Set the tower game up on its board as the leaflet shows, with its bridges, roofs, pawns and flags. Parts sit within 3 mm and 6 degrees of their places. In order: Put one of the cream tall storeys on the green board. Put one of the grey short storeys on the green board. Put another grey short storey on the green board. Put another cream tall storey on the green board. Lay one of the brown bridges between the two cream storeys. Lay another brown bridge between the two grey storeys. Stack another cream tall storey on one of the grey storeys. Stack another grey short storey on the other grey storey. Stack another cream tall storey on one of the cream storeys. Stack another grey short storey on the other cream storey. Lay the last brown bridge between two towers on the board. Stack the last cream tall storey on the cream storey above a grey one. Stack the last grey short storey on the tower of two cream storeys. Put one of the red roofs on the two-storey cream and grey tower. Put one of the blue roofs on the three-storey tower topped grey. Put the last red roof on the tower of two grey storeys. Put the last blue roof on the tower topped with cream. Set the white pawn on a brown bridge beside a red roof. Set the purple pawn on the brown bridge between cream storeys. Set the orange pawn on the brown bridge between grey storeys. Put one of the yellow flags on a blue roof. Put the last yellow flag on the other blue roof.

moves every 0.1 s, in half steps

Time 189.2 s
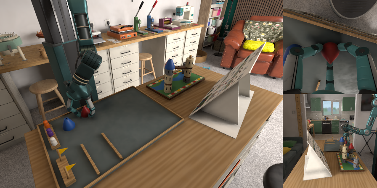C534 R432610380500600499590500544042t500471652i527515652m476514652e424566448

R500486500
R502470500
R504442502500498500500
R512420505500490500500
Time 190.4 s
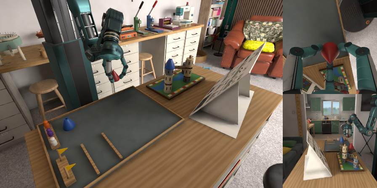C534 R467578406499600499510501600042t500471652i527515652m476514652e431566453

R604476577502428498500
R606478577502430498500
R608480579502434498500
R606484579502440498500
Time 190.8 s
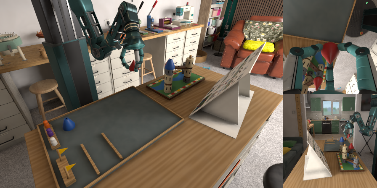C534 R489573422499600499461500592042t500471652i527515652m476514652e440564455

R604484579502446500500
R604486577502450500500
R606488577500458498500
R608490577502466498500
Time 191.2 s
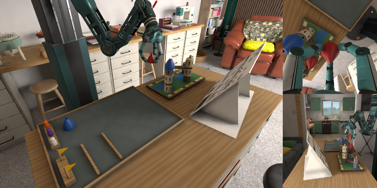C534 R511570438499600499433500574042t500471652i527515652m476514652e452560459

R608492579502474498500
R608494579502484498500
R608494579502492498500
R606494579
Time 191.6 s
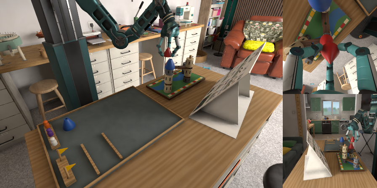C534 R534568455499600499425500566042t500471652i527515652m476514652e467552465

R606498579t500508497i491493497m509494496
R606500581i491493497
R604502579i491493497
R598506573i491493497m509494497
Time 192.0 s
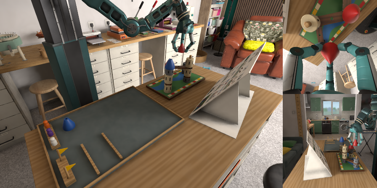C534 R556569472499600499425499566042t500471652i527515652m476514652e481539474

R577518556i491493497m509494497
R552530540i491493497m509494497
R527552521i491493497
R510566508i491493496m509494496
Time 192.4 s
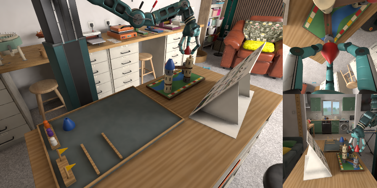C534 R565575479499600499425500566042t500471652i527515652m476514652e488528479

R500558500500500498500i491493496m509494496
R500536500i491493496m509494496
R502520500i492493497m509494497
R500512500i492493497m509494497
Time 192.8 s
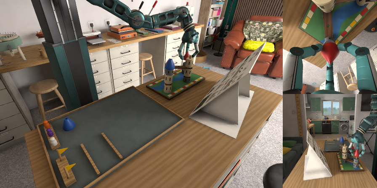C534 R565584479500600499425500566042t500471652i526515652m476514652e487529479

Ri492493497m509494497
Ri492493497m509493496
Ri492493497m509493496
Ri492493497m509493496
Ri492493496m509493496
R502504500i492493496m509493496
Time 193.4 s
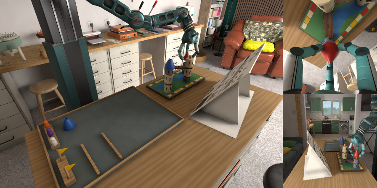C534 R565584479500600499425500566042t500471652i527515652m476514652e487530479

R502508500502500500500i492492496m509493496
R502510500i492492497m508493496
R500510498i492492497m508493496
R500508498i492492497m508493496
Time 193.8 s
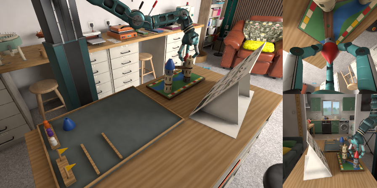C534 R566586479500600500425500566042t500471652i527515652m476514652e487529479

R500508500i492492497m508493496
R500510502i492492497m508493496
R500510502i492492497m508493496
R500510500i492492497m508493497
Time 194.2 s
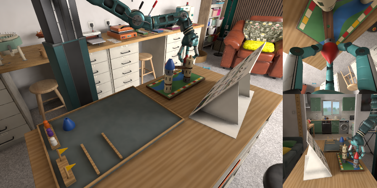C534 R566589479500600500425500566042t500471652i527515652m476514652e488529479

R500508500i492492497m508493497
R500508500i492492497m508493497
R498510500i492492497m508493496
R500510500i492492497m508493496
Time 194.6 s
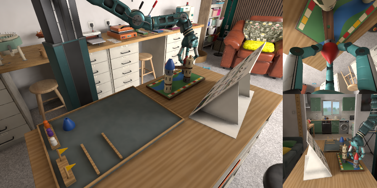C534 R566590479500600500425500566042t500471652i527515652m476514652e488529479

R498512500i492492497m508493497
R500500500i492492497m508493497
Ri492492497m508493497
Ri492492497m508493497
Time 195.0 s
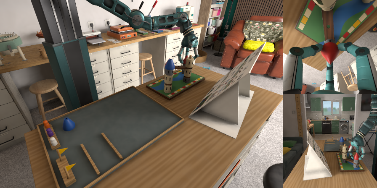C534 R566590479500600500425500566042t500471652i527515652m476514652e488529479

Ri492492497m508493497
Ri492492497m508493497
Ri492492497m508493497
Rt500505499i495495499m504496499
Rt500501500i499500500m501500500
Rt500499500i501500500m499500500
Rt500498500i501501500m499501500
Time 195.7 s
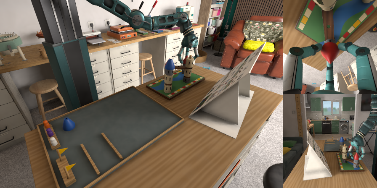C534 R566590479500600500425500566044t500470652i528516652m475514652e488529479

Rt500498500i502501500m498501500
Rt500497500i502501500m498501500
Rt500496500i503502500m497502500
Rm495503500
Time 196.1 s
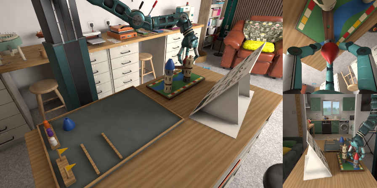C534 R566590479500600500425500566049t500467652i530517652m473515652e488529479

Rt500497500
hold
R500492500m498501500
R498478500
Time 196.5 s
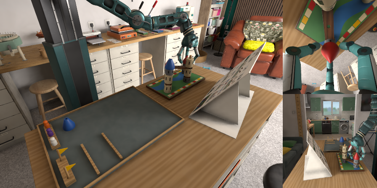C534 R566590479500600500425500566056t500464652i531518652m469518652e488529479

R498456498
R500426500
R500398500
R500382500
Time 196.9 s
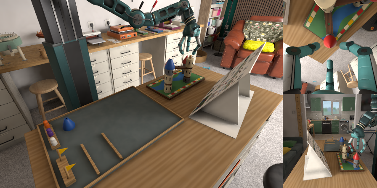C534 R565572479500600500425500566056t500464652i532518652m468518652e488528479

R498386498
R496408496500502500500
R487436481500506500500
R468464453500512498500
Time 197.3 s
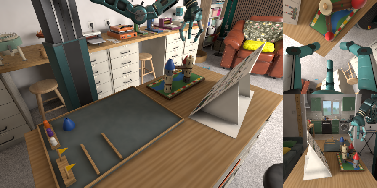C534 R564554476501600500427501568056t500464652i532518652m468518652e491524479

R444486425500516496500
R428496407500522494500
R417500398500524494500
R411506396500526494500
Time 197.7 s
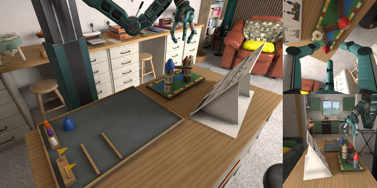C534 R548553456507600500439504579056t500464652i532518652m468518652e484536470

R407510398500526494500
R407512402498526494500
R405514404498524494500
R403514404498524496500
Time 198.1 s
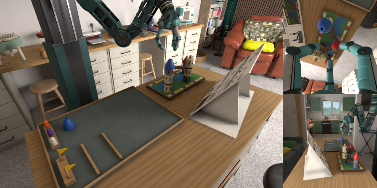C534 R528555436512599498455508589056t500464652i532518652m468518652e472548460

R401516405496526498500
R402516409496526498500
R402518413496526498500
R400518415496524500500
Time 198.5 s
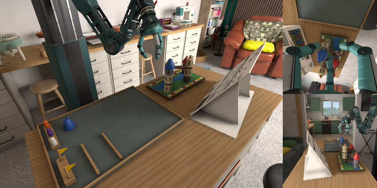C534 R507559416514599493473511596056t500464652i532518652m468518652e459556452

R398520417498524502500
R398520419500524504500
R396522421500524506500
R394524423500524508500
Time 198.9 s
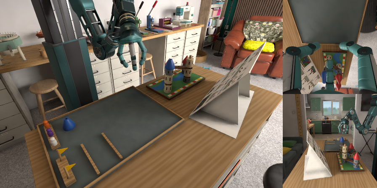C534 R484563399510599491490510599056t500464652i532518652m468518652e447560445

R392526425500524508500
R390528427502524506500
R391530429504522506500
R393532429504522506500
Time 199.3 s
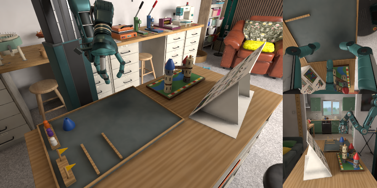C534 R461569383504600493507506600056t500464652i532518652m468518652e435562441

R393534431504522506500
R391536435504522506500
R391540437504522504500
R391548439504520504500
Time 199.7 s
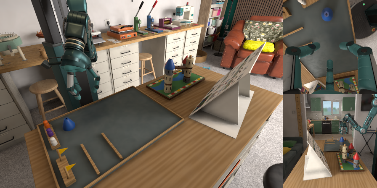C534 R437578369501600497523502597056t500464652i532518652m468518652e427563437

R399554447502518502500
R418560456502516502500
R440556469502512502500
R469542483
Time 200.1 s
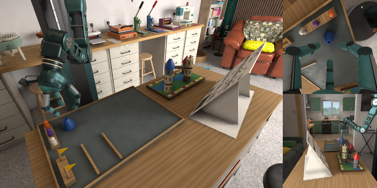C534 R421588361500600500532500595056t500464652i532518652m468518652e420563436

R490526492
R500514498
R500508500
R500504500500502500500
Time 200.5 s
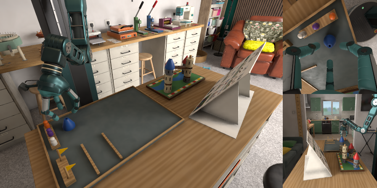C534 R420593361500600500532500595056t500464652i532518652m468518652e420563437

hold
R500498498500500500500
hold
hold
R502512502
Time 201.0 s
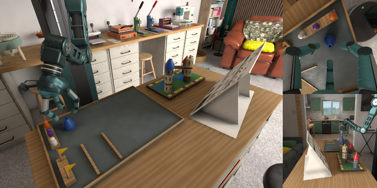C534 R420592360500600500533500594056t500464652i532518652m468518652e420563437

R502528502
R500548500
R500560500
R500560502
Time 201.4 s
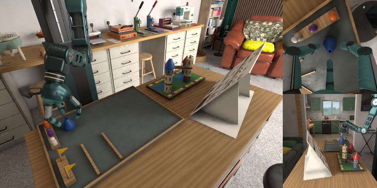C534 R420600360500600500533500594056t500464652i532518652m468518652e420564440

R502550502
R502536500
R500522500
hold
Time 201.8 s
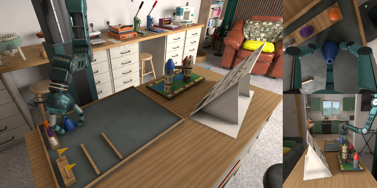C534 R420610361500600500533500594056t500464652i532518652m468518652e419565442

R500502500
Rt500502500i498499500m502499500
Rt500504500i496498500m504498500
hold
Rt500504500i496498500m504498500
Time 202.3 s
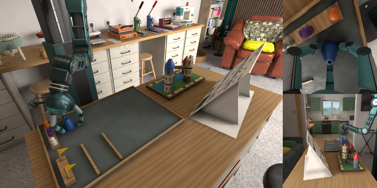C534 R420610361500600500533500594051t500467652i529517652m471517652e419565442

Rt500504500i496498500m504498500
Rt500504500i496498500
Rt500504500i496498500m504498500
Rt500501500i499500500m501500500
Rt500503499i495497498m505497498
R500502500t500507497i491495496m509495496
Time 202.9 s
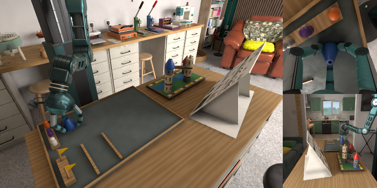C534 R420610361500600500533500594044t500470653i527515652m474515652e419565442

Rt500509497i489494496m511494496
Rt500508497
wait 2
R500486500
R502466502
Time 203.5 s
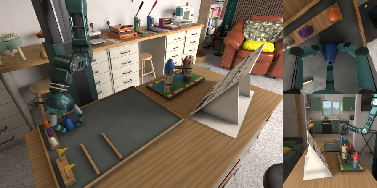C534 R420609361500600500533500594042t500471652i526515652m475515652e419565442

R510440504498498500500
R521420511498496500500
R539406524498494500500
R560402537496490498500
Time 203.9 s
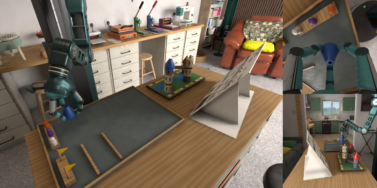C534 R425593363500600498530502595042t500471652i526515652m475515652e421564440

R578410550496488498500
R589422558494486498500
R595434562494484496500
R599444563494484496500
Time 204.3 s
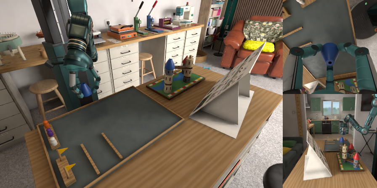C534 R443576375502600493521507598042t500471652i526515652m475515652e427564442

R603454565494484494500
R605460569494482492500
R605464569496482492500
R605468569496482492500
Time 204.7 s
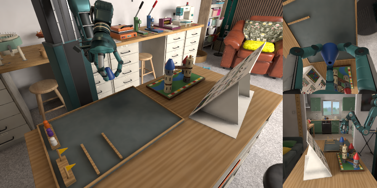C534 R462568387506599488510511599042t500471652i526515652m475515652e435563445

R609472571498482492500
R609476571500482492500
R609482569500482492500
R609484567500482492500
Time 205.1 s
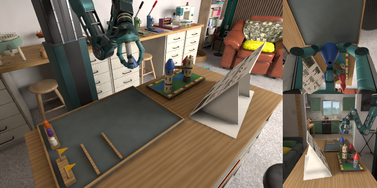C534 R488562404514598487496514599042t500471652i526515652m475515652e446561449

R609486567502482494500
R609488567504482496500
R609490569506482500500
R609492569506482502500
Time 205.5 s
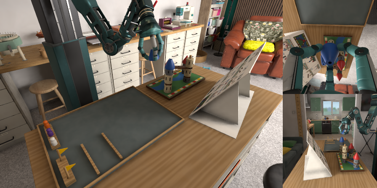C534 R512559419517598491483512598042t500471652i526515652m475515652e459556453

R609494569504482504500
R609498569504482506500
R609500569504482510500
R607502569505482512500
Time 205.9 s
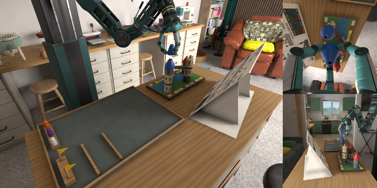C534 R535559434512599496470508595042t500471652i526515652m475515652e474546459

R609506567505482512500
R605510563505484512500
R589518554502486510500
R568524541502490506500
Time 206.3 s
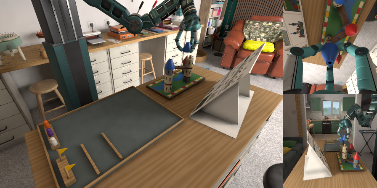C534 R557561448502600499458502591042t500471652i526515652m475515652e488531465

R539524522502494504500
R512520505
R500516498
R500510496
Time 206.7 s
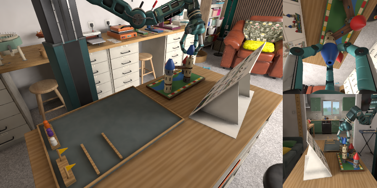C534 R561566451500600500456500590042t500471652i526515652m475515652e490527466

hold
hold
hold
R500502500
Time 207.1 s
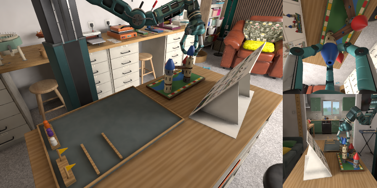C534 R562566451500600500456500590042t500471652i526515652m475515652e490527466

R500506502498500502500
R500510502
R500510502
R500510500
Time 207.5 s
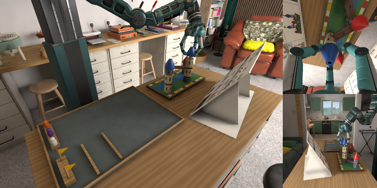C534 R562568451499600499456500590042t500471652i526515652m475515652e490527467

R498510500
R498510500
R500510500
R500510500
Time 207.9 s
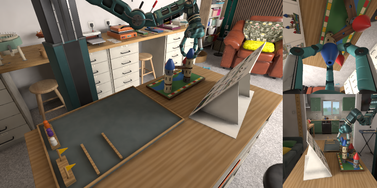C534 R562570451500600499456500590042t500471652i526515652m475515652e490528467

R498510500
R498510500
R500510500
R500510500
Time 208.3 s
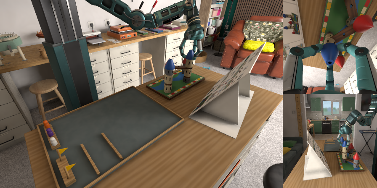C534 R562572451500600499456500590042t500471652i526515652m475515652e489528467

R500512500
R502500500
hold
hold
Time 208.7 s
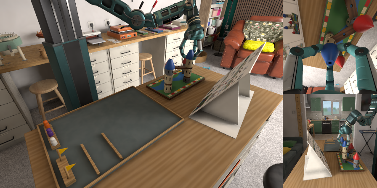C534 R562572451500600499456500590042t500472652i526515652m474515652e490528467

hold
R498500500
hold
Rt500506498i491495497m510495497
Rt500503499i496498499m504498499
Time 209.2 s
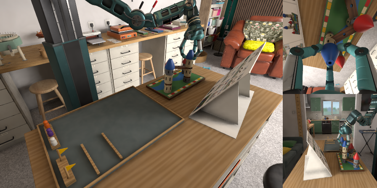C534 R562572451500600499456500590044t500471652i527515652m473515652e490528467

Rt500499500i501500500m499500500
Rt500499500
Rt500498500i501501500m499501500
Rt500498500i502501500m498501500
Rt500496500i503502500m497502500
Rt500495500i504502500m496502500
hold
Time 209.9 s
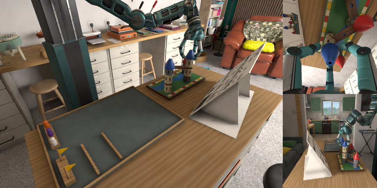C534 R562572451500600499456500590053t500466652i530517652m470517652e490528467

hold
Rt500498500m499501500
R500490500
R500476500
R500450500
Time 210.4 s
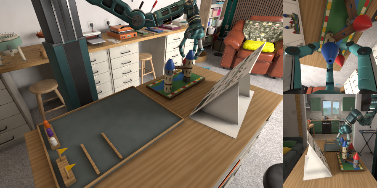C534 R562570451500600499456500590057t500463652i531518652m469518652e490527467

R498428498500500498500
R488430491500502494500
R471450479500506492500i499500500m501500500
R446474460500512490500t500505500i495497500m505497500
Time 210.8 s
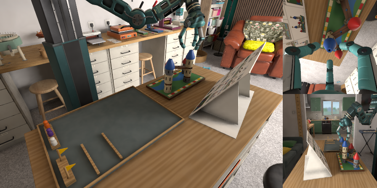C534 R559557449504600499458502591057t500463652i531518652m468518652e490528466

R421488440499520488500t500511500i490494500m510494500
R402498425497524488500i490494500m510494500
R394504417497524488500t500511500i491495500m509495500
R390508415498524490500t500504501i496498500m504498500
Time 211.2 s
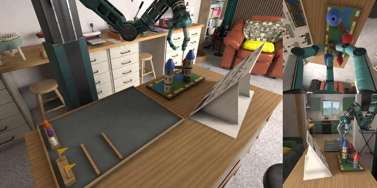C534 R540555434514599496473507596034t500474652i522512652m478513652e478542459

R392510417498526492500t500503501i497498500m503498500
R394512417496526494500t500501500i497498499m503498499
R396514417496526496500t500501500i499500500m501500500
R396514417496526500500t500501500
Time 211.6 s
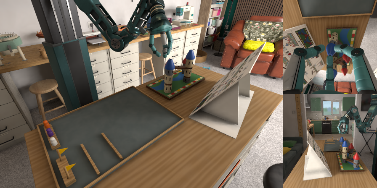C534 R520557419519598492490510599028t500477653i518511652m481511652e464553451

R394514417498524502500t500501500
R392516415498524504500
R394516415498526504500
R396518417498526504500
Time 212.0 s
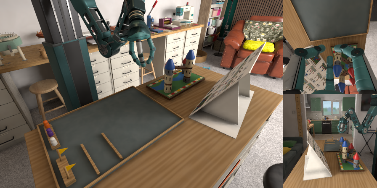C534 R495560398516598487510511599027t500478653i519511652m481511652e452558444

R396518417500526506500
R396520417504524508500
R396522417504524508500
R398524417504526508500
